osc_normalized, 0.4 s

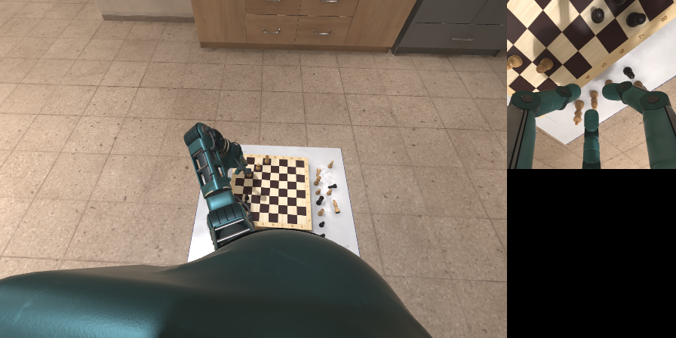R 470 247 520, 0 1 -100, -58 81 1, 30, tips 0 -23 152, 20 12 152, -20 12 153. Camera 94 23 1264, 48 17 -86, 34 -94 0

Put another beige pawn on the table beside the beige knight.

[0.287, -0.277, -0.036, -0.003, 0.002, -0.046, 0.59, 0.000, 0.000, 0.000, 0.000, 0.000, 0.000, 0.000, 0.000, 0.000]
